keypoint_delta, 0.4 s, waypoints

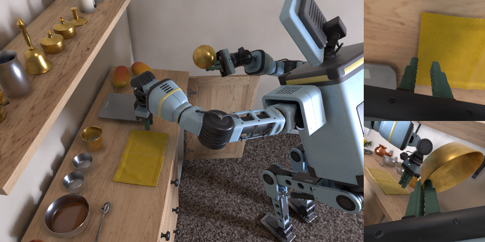R 111 694 1017, -78 -17 -60, -33 -70 64, 4. L -135 826 810, 0 100 0, -25 0 -97, 23. Camera 1687, 0 71 71, 100 0 0

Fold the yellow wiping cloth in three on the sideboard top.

R500500500498496503501502497 L501504501504500500494500502
